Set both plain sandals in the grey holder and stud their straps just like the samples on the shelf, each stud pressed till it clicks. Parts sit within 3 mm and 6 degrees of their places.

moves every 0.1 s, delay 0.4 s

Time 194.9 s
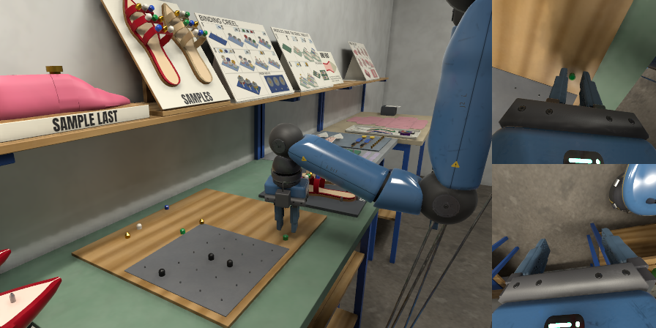C516 R686652557500600500447500415094e651558494 L524597441506598517594500465025e589558395

L500511499
L500506500
hold
hold
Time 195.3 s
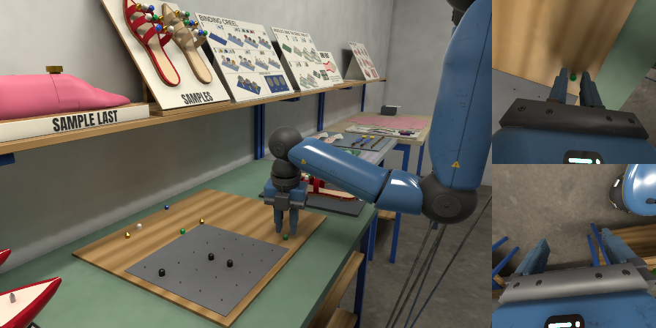C516 R686652557500600500447500415094e651558494 L524601441506598516594500465025e590558395

hold
L500500500500500500475
hold
hold
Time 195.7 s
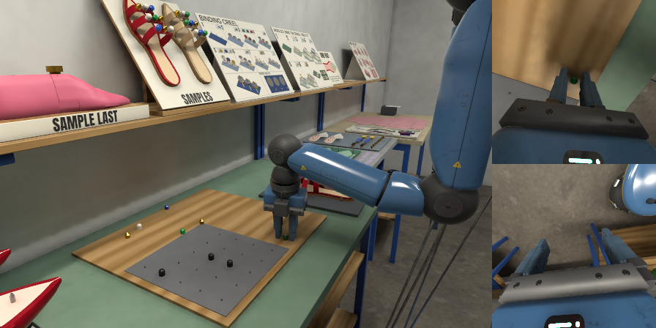C516 R686652557500600500447500415094e651558494 L523603441506598516594500465025e590558395

hold
hold
hold
L501494501
L502485505
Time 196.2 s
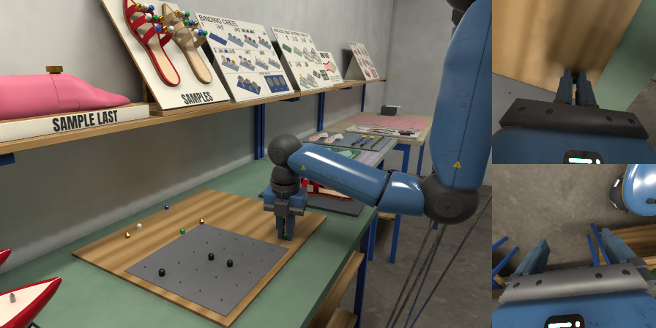C516 R686652557500600500447500415094e651558494 L523603441506598516594500465012e590558395

L505480516
L512482530500501500500
L517486540
L518489546500502500500
L519490548500503500500
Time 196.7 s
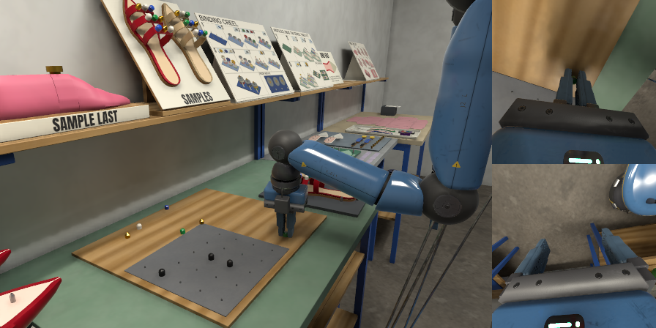C516 R686652557500600500447500415094e651558494 L524598444505598516594501465012e588558396

L519489548501503499500
L519488547501502499500
L518488547501502500500
L518488547501503500500
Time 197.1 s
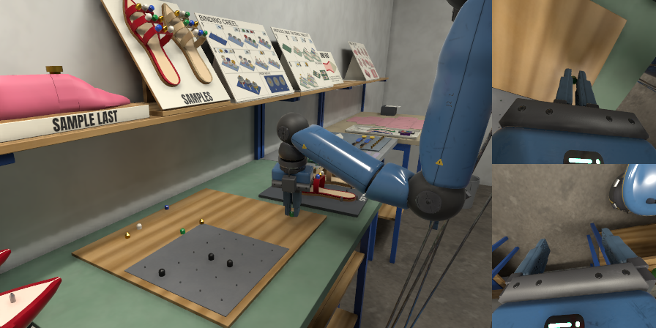C516 R686652557500600500447500415094e651558494 L531593461505599515593501463012e584558401

L519488546500503499500
L519488547500502499500
L520488548501502500500
L520490548501503500500
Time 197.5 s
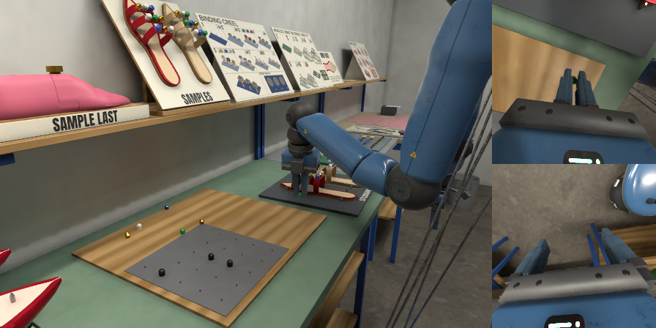C516 R685652557500600500447500415094e651558494 L539588482506599516592501460012e578556412

L520493548501503500500
L520496548501502500500
L520499548500502500500
L520501548500503500500
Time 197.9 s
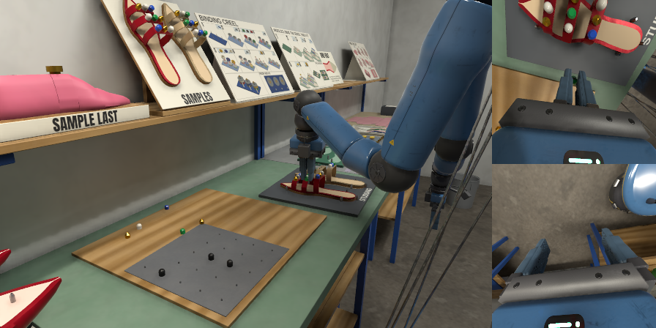C516 R685652557500600500447500415094e651558494 L548583502507599515590501456012e575551427

L520502548501503500500
L519502546
L516502542501502500500
L512505532
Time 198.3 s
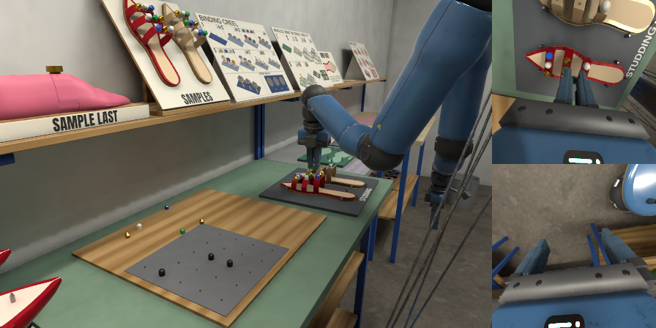C516 R686652557500600500447500415094e651558494 L557582524507599514588500453012e575543443

L506511518
L502512507
L500507501
hold
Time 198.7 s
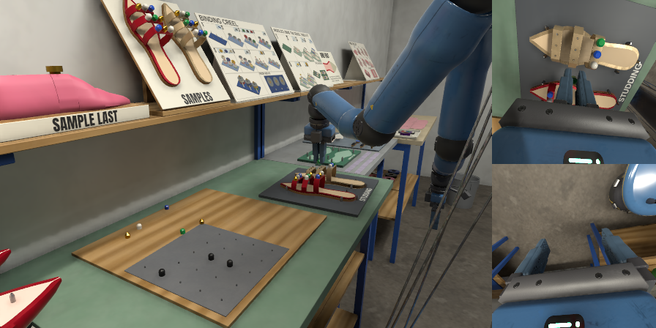C516 R686652557500600500447500415094e651558494 L566584544508599514586500450012e577532458

L499500499
hold
hold
L500503499
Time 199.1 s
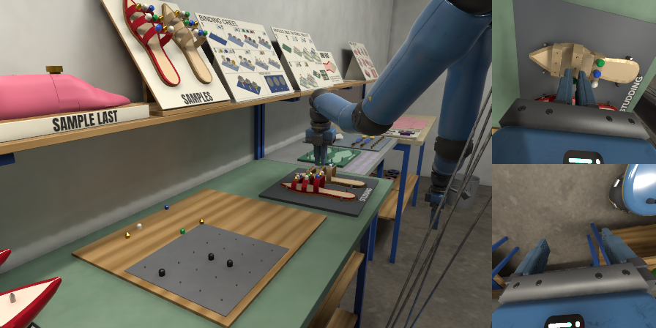C516 R685652557500600500447500415094e651558494 L566587546508599515586501450012e577531459

L501507499
L501508499
L500506500
L500506500
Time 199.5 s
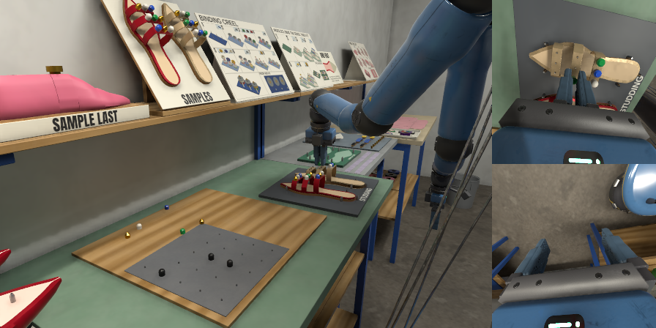C516 R686652557500600500447500415094e651558494 L566587546508599515586501450012e577531459

L500504500
L500504500
hold
L499502499
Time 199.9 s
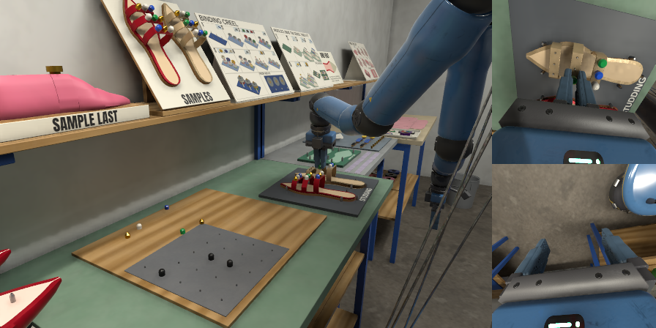C516 R686652557500600500447500415094e651558494 L566590546508599515586501450012e577531459

L498501498
hold
hold
hold
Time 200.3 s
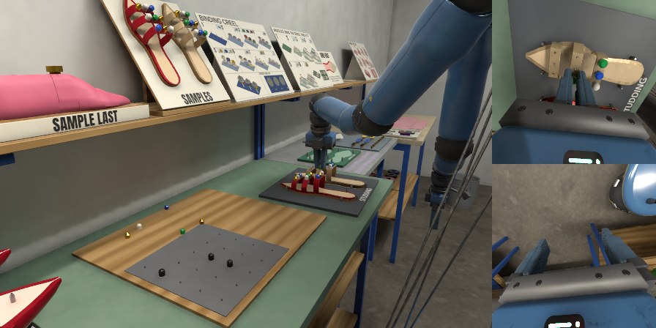C516 R686652557500600500447500415094e651558494 L566590546508598515586501450012e577531458

L500500500500500500500
hold
hold
hold
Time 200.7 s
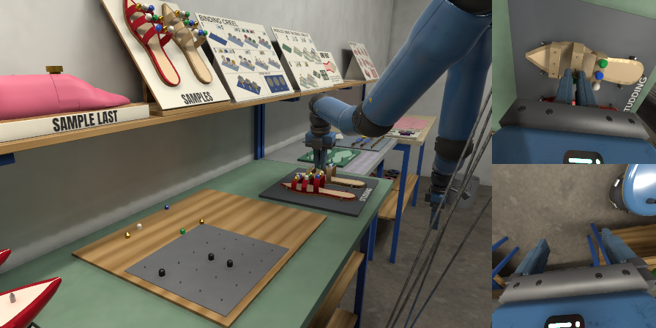C516 R686652557500600500447500415094e651558495 L566590545508598515586501450012e577532458

L500500500500500500515
L500500500500500500513
hold
hold
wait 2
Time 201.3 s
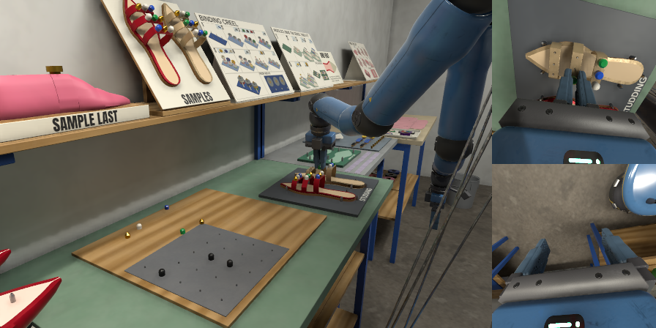C516 R686652557500600500447500415094e651558494 L566590545508599515586500450012e577531458

L499495499
L496485498
L489481494500499500500
L476486489501497499500
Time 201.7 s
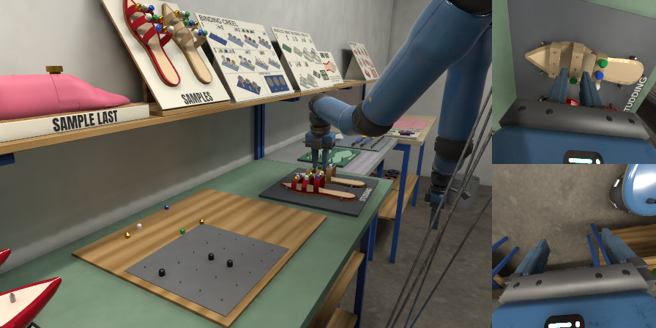C516 R686652557500600500447500415094e651558494 L566590546508599515586500450025e577531458

L463494483502494499500
L456501480504489498500
L453505479505485498500
L452506478505484498500
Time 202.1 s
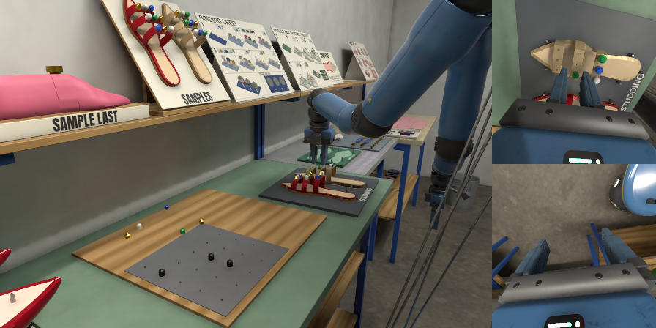C516 R686652557500600500447500415094e651558494 L563584544508598516587501451025e575533456

L452504478506484498500
L453503479506484499500
L452503480506484499500
L452504479506484499500
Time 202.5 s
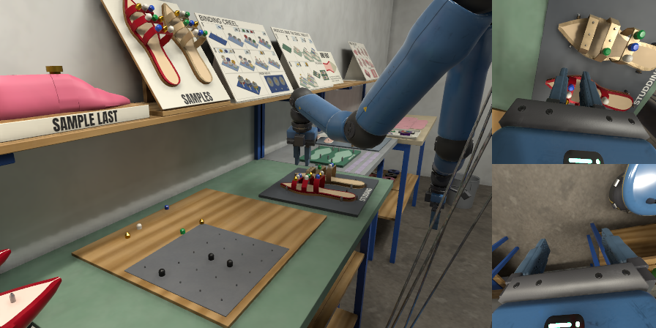C516 R685652557500600500447500415094e651558494 L540585534507597524595500470025e567539447

L451505478506483500500
L451506478506484501500
L452505480506484501500
L452505480506484501500
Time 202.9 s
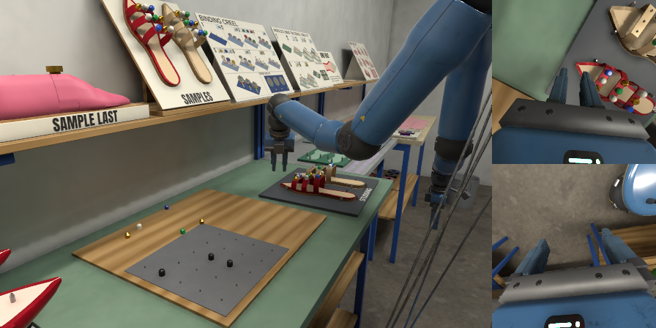C516 R686652557500600500447500415094e651558495 L519587525502594534600500494025e561542438

L452504479506484502500
L452504478505484502500
L452504477505484502500
L451504477506483503500
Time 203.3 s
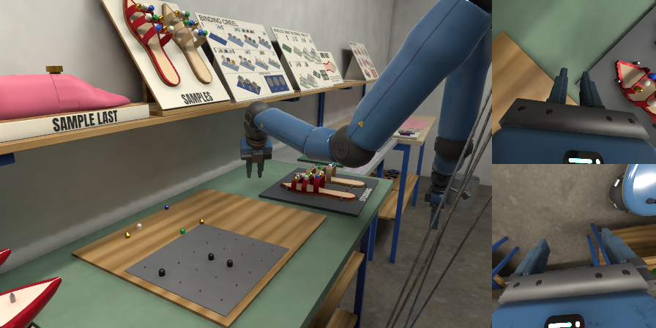C516 R686652557500600500447500415094e651558494 L500589517493591541599500516025e556543432

L451503478506483504500
L450503478505484504500
L450504477505484504500
L451504477505484504500
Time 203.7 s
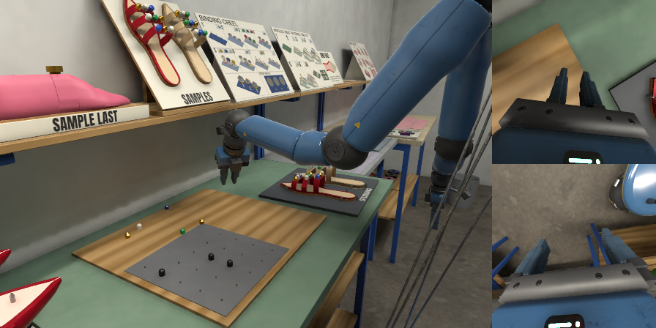C516 R686652557500600500447500415094e651558494 L479591507481587546592500539025e550543427

L454503478504484504500
L458503480503485504500
L465503483503488503500
L475505489502493503500
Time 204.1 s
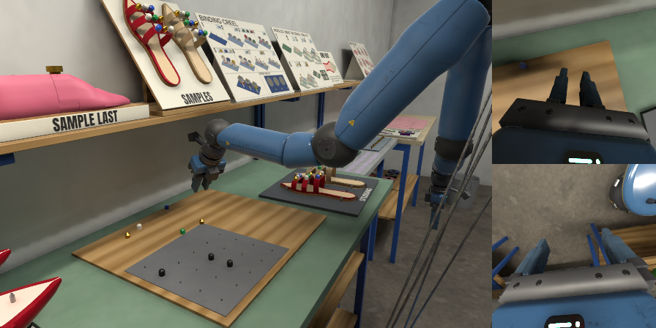C516 R686652557500600500447500415094e651558494 L457593497465582546579500561025e543539425

L486506494501497502500
L495503497
hold
hold
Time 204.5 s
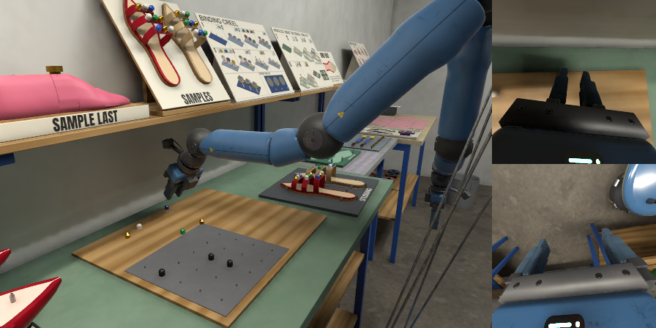C516 R685652557500600500447500415094e651558494 L439595488452577542565500576025e536534425

hold
hold
L500500501
L501501502
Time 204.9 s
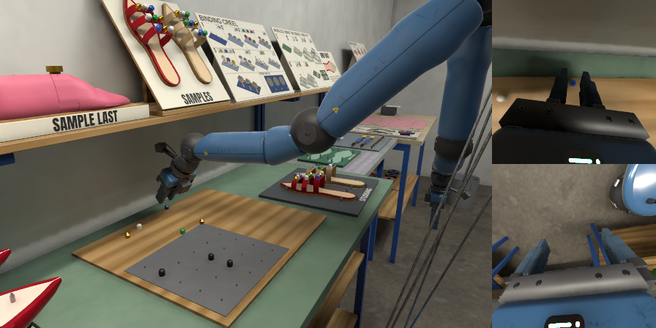C516 R686652557500600500447500415094e651558494 L437596488451577542565500576025e535533425

hold
hold
hold
L500505499
L499511499
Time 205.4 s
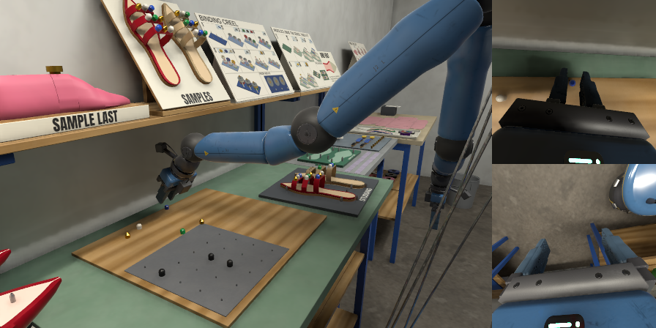C516 R685652557500600500447500415094e651558494 L438596488451577542565500576025e535533426

L499512499
L500510500500499500500
L501506500
hold
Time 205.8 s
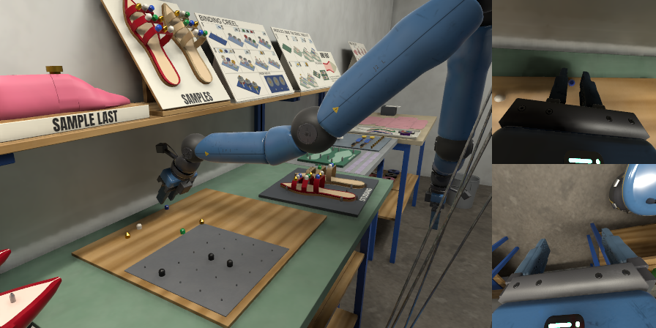C516 R686652557500600500447500415094e651558494 L438599488451577542565500576025e534532426

hold
hold
L500500500500500500475
hold
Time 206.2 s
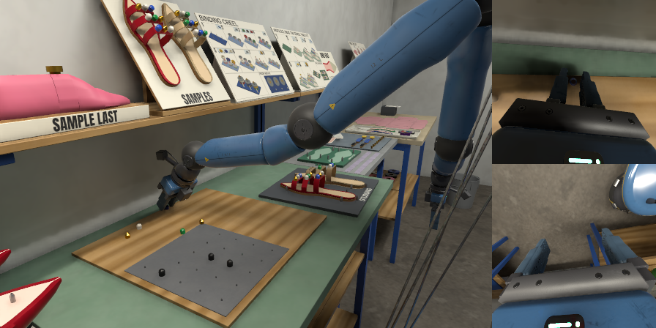C516 R686652557500600500447500415094e651558494 L438602488450577541564500577025e533531427

hold
L500499500
hold
hold
L502495501
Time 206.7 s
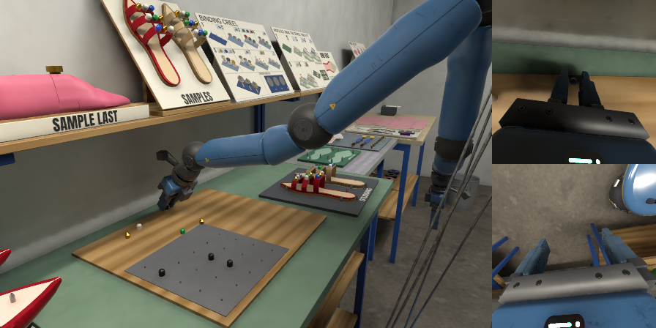C516 R685652557500600500447500415094e651558494 L438602488450577541564500577012e533531427

L505486504
L516482509500503500500
L531485516500506500500
L543490521500510500500
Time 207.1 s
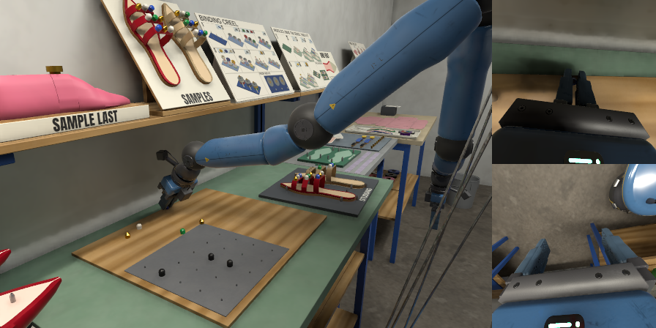C516 R685652557500600500447500415094e651558494 L438600488451577541564500577012e533532427

L549492524500514500500
L550494525500516500500
L549496524500517500500
L549495524500517499500
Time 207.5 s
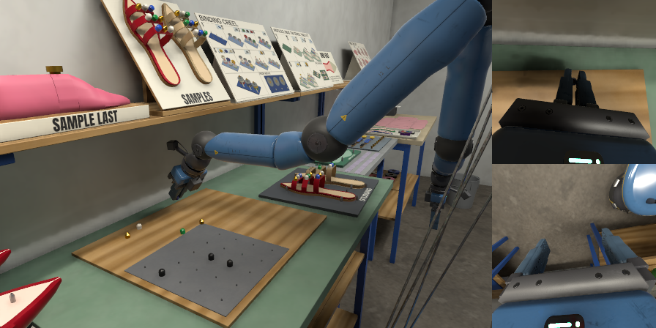C516 R686652557500600500447500415094e651558494 L453594496455577546572501569012e544540425

L549494525500517499500
L549494525500517500500
L550494526501517500500
L550494526501517499500
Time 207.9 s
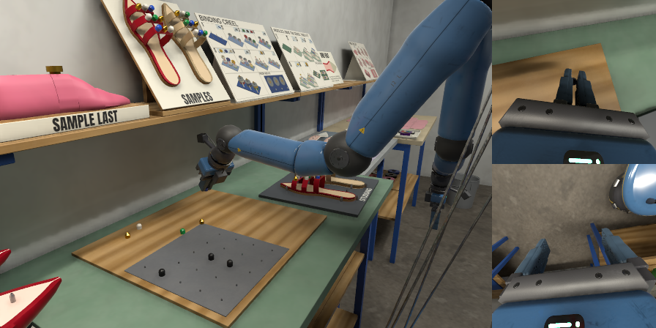C516 R685652557500600500447500415094e651558494 L474591506468577555587501549012e554546423

L550496525500517499500
L550496524500517500500
L550495525500516500500
L551494526500516499500
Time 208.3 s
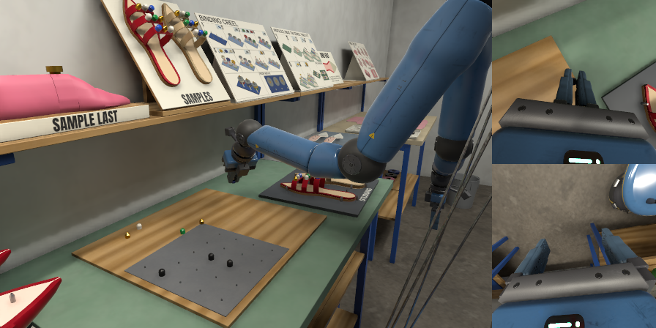C516 R686652557500600500447500415094e651558494 L493589516481577561596501529012e561549423

L552495525500517499500
L551495523500517500500
L550494522500516500500
L550493521500516499500
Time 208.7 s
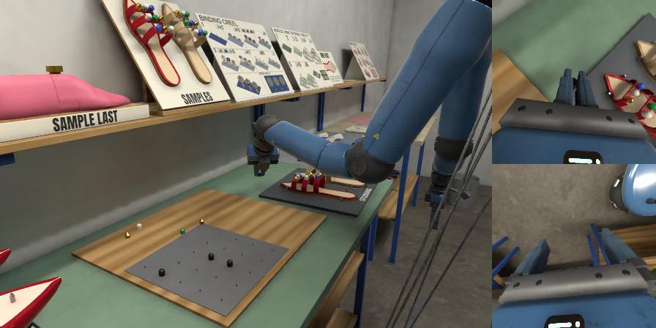C516 R686652557500600500447500415094e651558494 L519587528499577564600500501012e566550426

L550494522500517499500
L549494523501517500500
L548494522501516500500
L546495521500515499500
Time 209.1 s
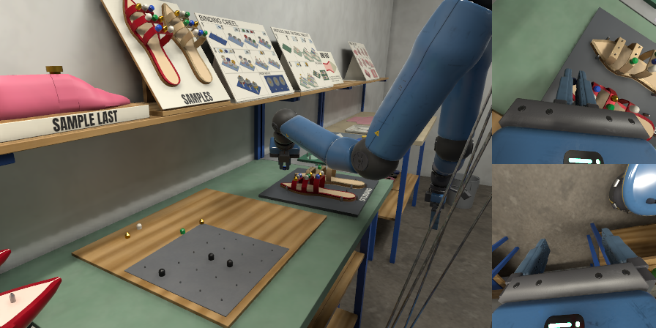C516 R686652557500600500447500415094e651558494 L541585538515577562597500477012e570549431

L542495519500513500500
L533500514500508500500
L520509507
L508511503
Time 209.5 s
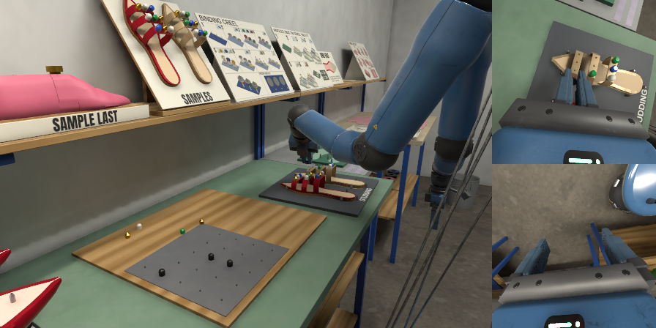C516 R686652557500600500447500415094e651558494 L559583546528577558590500457012e572545438

hold
hold
hold
L500500500
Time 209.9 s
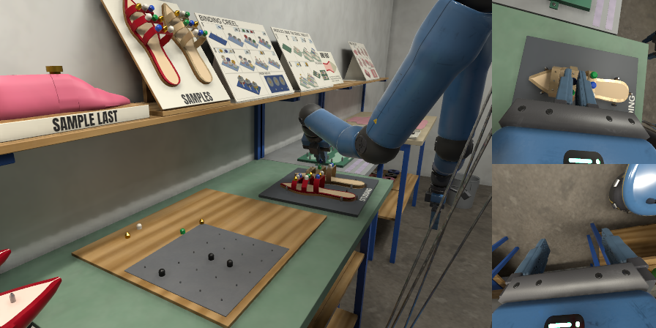C516 R686652557500600500447500415094e651558494 L569586551532577556587500450012e575544442

L500502500
L499505499
L499506499
L499507499
L500507499
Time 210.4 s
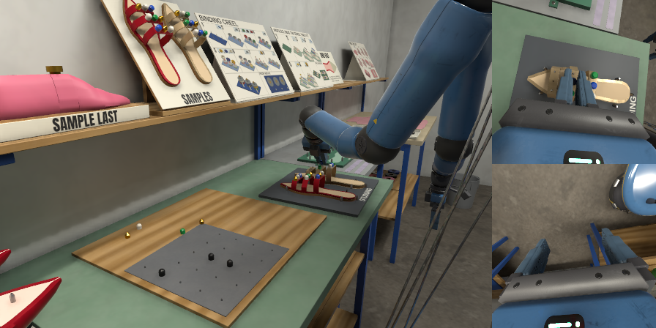C516 R686652557500600500447500415094e651558494 L569586551532577556587500450012e575544442

L500505500
L500504500
hold
L500503500
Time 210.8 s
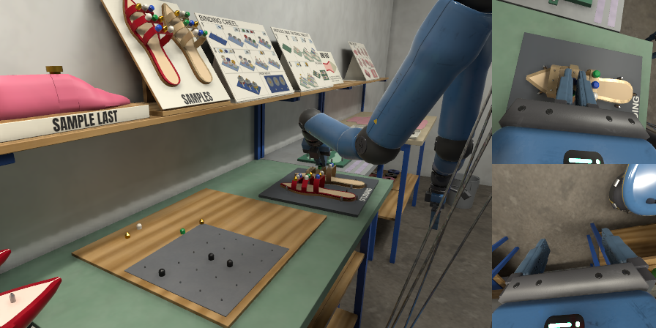C516 R686652557500600500447500415094e651558494 L569589550532577556587500450012e575544441

L500501500
L500500500
hold
hold
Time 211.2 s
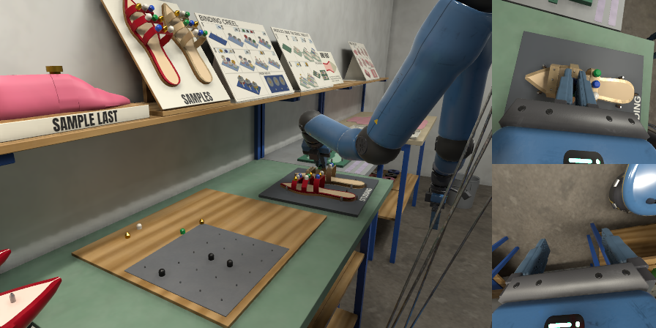C516 R686652557500600500447500415094e651558494 L569589550532576556587500450012e575544441

L500500500500501500514
L500500500500501500513
hold
hold
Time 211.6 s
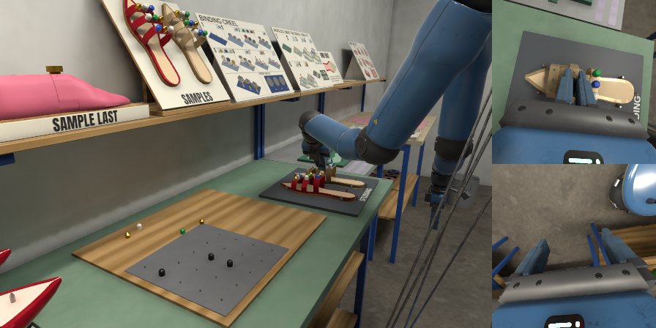C516 R686652557500600500447500415094e651558495 L569589550532577556587500450012e575544441

hold
hold
L499494499
L497485498
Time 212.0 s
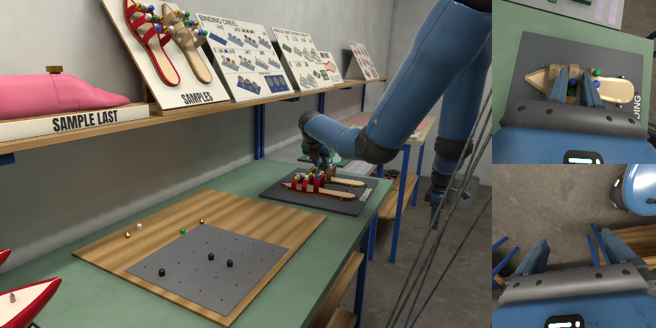C516 R686652557500600500447500415094e651558494 L569589550532577555586500450025e574544442

L487482491500498500500
L473487480500496500500
L463494473500494500500
L459500471500490500500
L457503470500487500500
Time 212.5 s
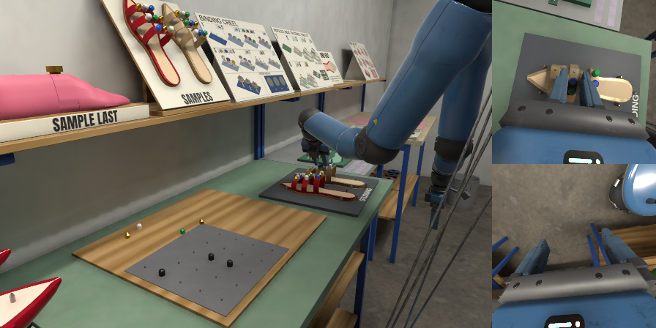C516 R686652557500600500447500415094e651558494 L566584549531577556587500451025e574545440

L456505469500485500500
L456505469500485500500
L456504469500486500500
L456504469500486500500
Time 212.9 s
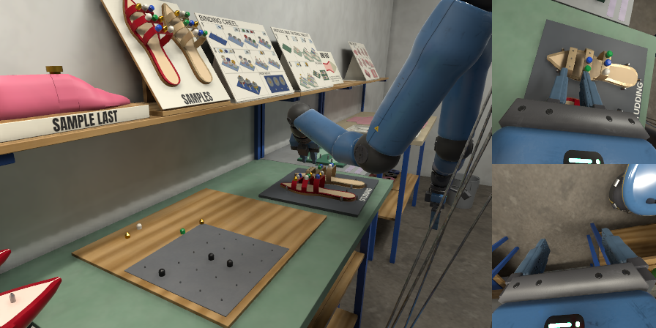C516 R685652557500600500447500415094e651558494 L551583538525577559592500461025e571549430

L456505469499485500500
L456504469499485500500
L456503469500486500500
L455503469500486501500
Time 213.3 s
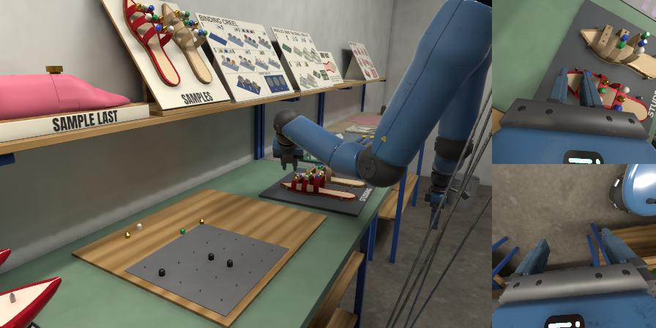C516 R686652557500600500447500415094e651558495 L529585522510576564599500485025e570552421

L455504469500486501500
L456505469500486500500
L456505469500485500500
L456504469499485500500
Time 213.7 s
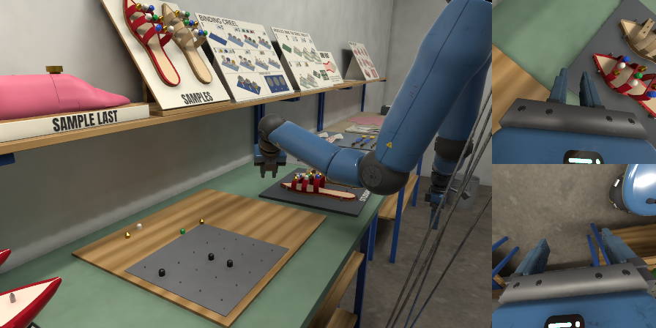C516 R686652557500600500447500415094e651558494 L512586510497577564600500504025e568553416

L456504468499486500500
L456504468500486501500
L457504468500485501500
L457504468500485500500
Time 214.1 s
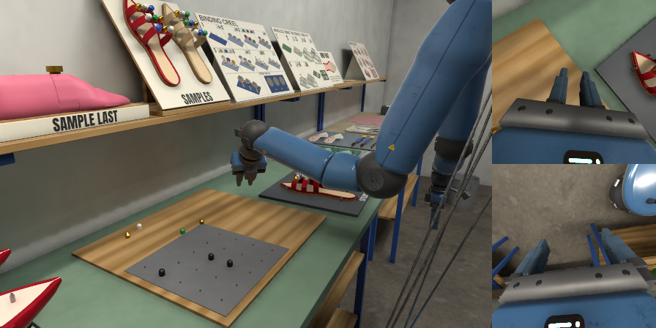C516 R686652557500600500447500415094e651558494 L492588497484577562597500526025e565553413

L456505467500485500500
L455505466499486501500
L456504466499486501500
L456503467500485500500
